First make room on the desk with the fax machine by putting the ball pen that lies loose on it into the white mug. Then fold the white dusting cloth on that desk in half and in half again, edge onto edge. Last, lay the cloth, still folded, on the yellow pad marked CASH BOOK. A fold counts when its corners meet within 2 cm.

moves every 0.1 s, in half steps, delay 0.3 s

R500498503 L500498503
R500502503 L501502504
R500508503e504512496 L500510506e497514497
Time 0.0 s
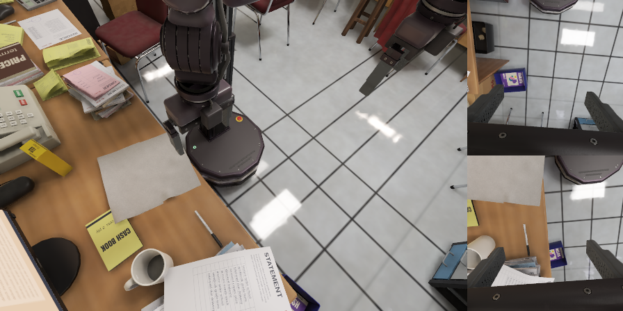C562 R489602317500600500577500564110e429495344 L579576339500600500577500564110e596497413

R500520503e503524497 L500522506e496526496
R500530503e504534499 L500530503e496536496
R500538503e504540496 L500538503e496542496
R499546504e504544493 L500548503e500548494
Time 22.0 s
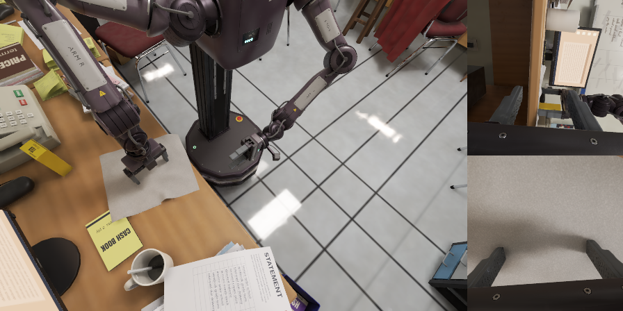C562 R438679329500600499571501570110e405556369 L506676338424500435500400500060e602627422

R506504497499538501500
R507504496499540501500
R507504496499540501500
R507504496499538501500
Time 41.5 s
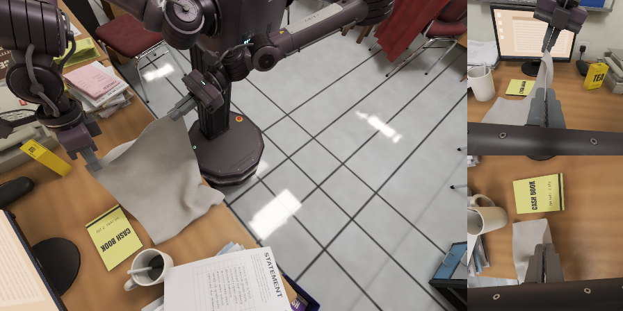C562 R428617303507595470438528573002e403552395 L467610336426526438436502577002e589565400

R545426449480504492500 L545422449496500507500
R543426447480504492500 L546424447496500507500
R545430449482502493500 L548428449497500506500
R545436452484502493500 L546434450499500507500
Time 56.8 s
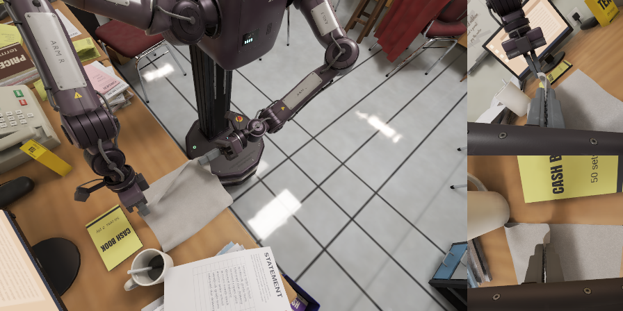C562 R444664291521592468443538573002e409549367 L479657330417502444467579552002e587611402

R478536528497498497500 L475544534484506490500
R480534526497498497500 L478540531486508492500
R483530523497500497500 L482532527489506494500
R490516513 L492518517
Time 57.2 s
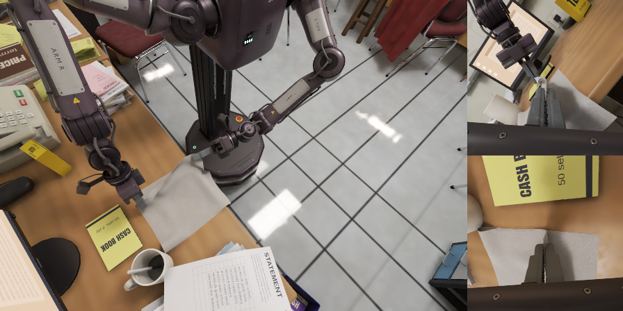C562 R438674299525591467443541572002e408551368 L472669338414502448477589540002e582619403

R497502506 L497504509499502499500
R500498503500500500500
hold
hold
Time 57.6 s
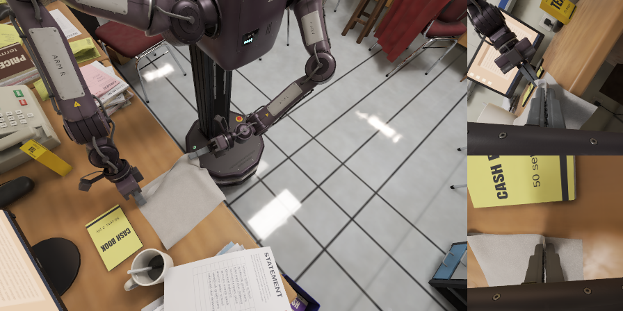C562 R436677301526591467444542571002e407552368 L470673341413501450480591537002e579622404

hold
hold
hold
R500496500500500500520 L500498506500500500516
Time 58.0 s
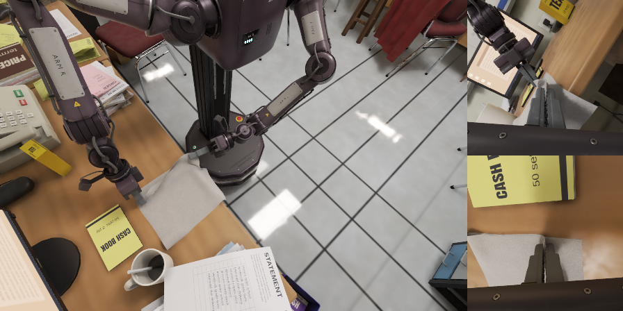C562 R436677301526591467444542571002e407552368 L470673341413502450480591537002e579622404

R500494500 L497500509
R499494501
hold
hold
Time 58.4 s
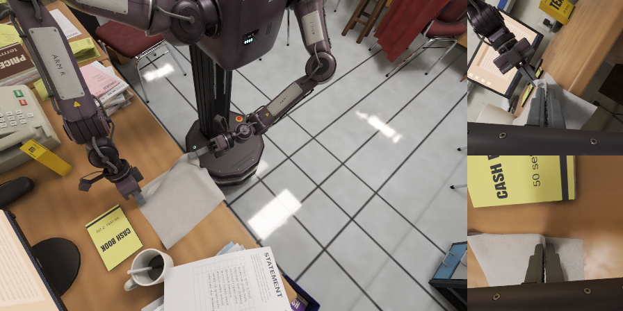C562 R436677301526591467444542571002e407552368 L469673341413502450480590538002e579622404

hold
L499498501
hold
hold
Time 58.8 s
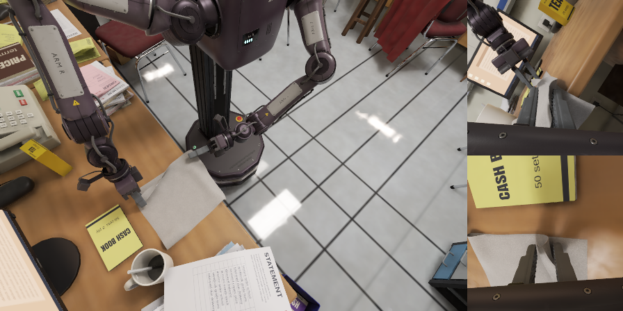C562 R436676301526591467444542571022e407552368 L469673341413502450480591538018e579622404

hold
hold
hold
L500498500
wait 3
R497484509 L514498511
R493468516501500501500 L530498521
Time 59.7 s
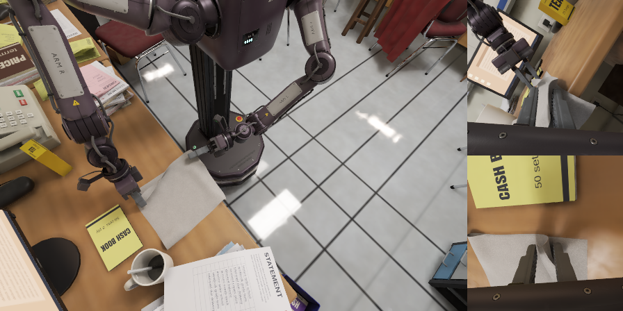C562 R436676301526591467444542571022e407552368 L469673341413502450480591537018e579622404

R493456518506500506500 L538496524
R496456518513500510500 L541496524e527484504
R500464511519500515500 L544496524e528480503
R504472504523500520500 L548492522e533478504
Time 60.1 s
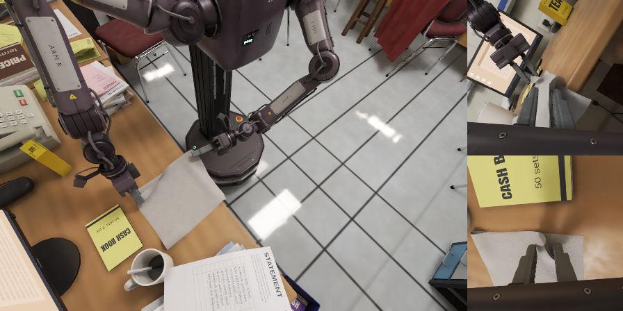C562 R435671303524592469443540572022e409547372 L474673344413502450480591537018e584621405

R509476503526500520500 L552490518
R509478503524500518500 L552488518
R509480503524500518500 L548486517
R506480503521500518500 L540486514
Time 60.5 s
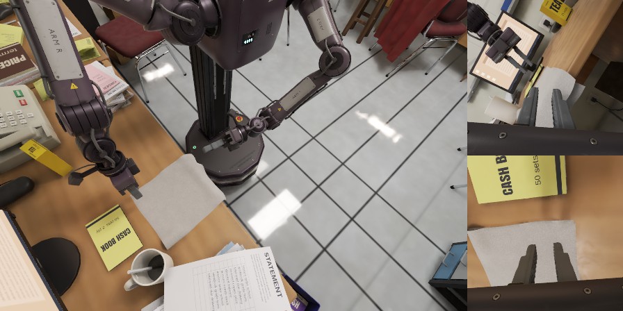C562 R436664304512598484439520577022e413543368 L485671349413502450480591538018e591615406

R504486504514500511500 L523492508
hold
R500498503 L499498501
hold
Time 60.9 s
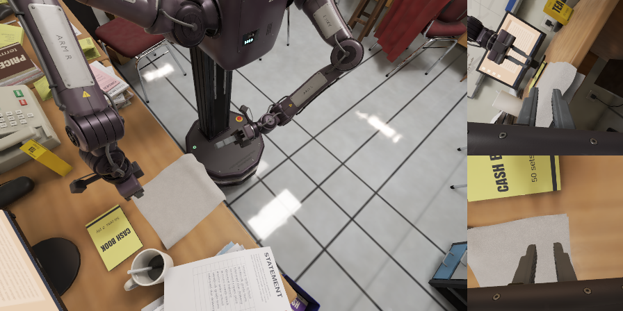C562 R437660304500600500438500579022e417543361 L494669351413502450480591538018e598612408

hold
hold
R501498501
hold
hold
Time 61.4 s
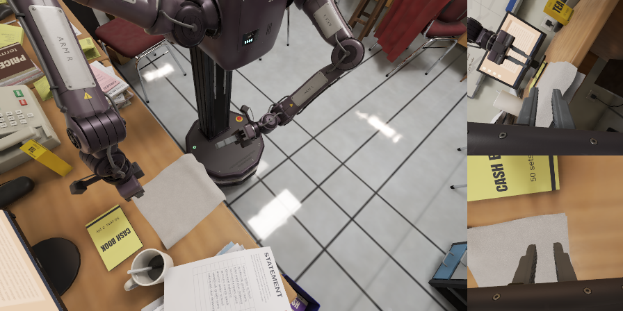C562 R437660304500600500438500579022e417543360 L494669351413502450480591537018e598612408

R506504494500470500540 L521492501513498507540
R513508487500440500540 L542484502527494512540
R514510486500432500540 L557482502535492515540e550480535
R514510486499432499540 L562480502538492518540e556484546
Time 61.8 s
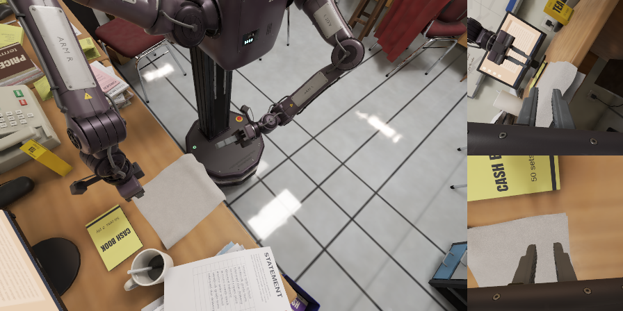C562 R438661303500600500431500573022e417543359 L495669351414502450478589541018e599611409

R514508486499430499540 L564478504540492519540e558484555
R513508487499430499540 L564478504541492518540e554482556
R513508487500430500526 L565478502543492519540e551484562
R514510486500430500500 L565478502543492519531e544486563
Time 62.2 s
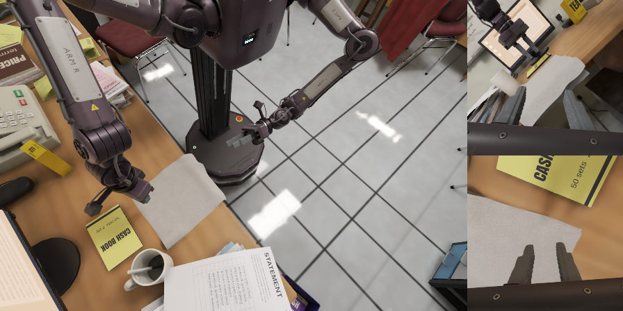C562 R441663300501600500404501528044e421543354 L509665351416506445464569562065e611607419

R514510486499432499500 L564480504541494518500e539488563
R513508484500432497500 L564480504538494518500e532484556
R511508486500432500500 L557482505535492515500
R513508487499436499500 L547484501530494512500
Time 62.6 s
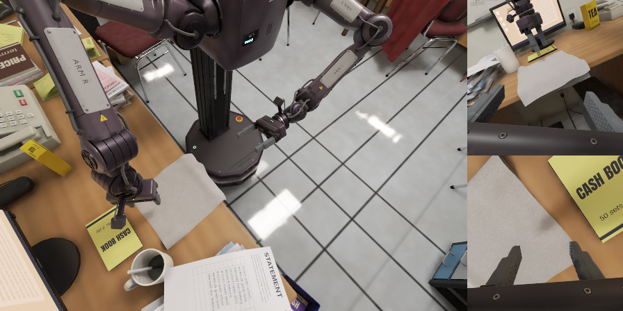C562 R444666296501600501405501468070e425543349 L525660351419514444451536579110e622603433

R507504493499460499500 L527490501517496508500
R503500500
hold
R500498503500500500500
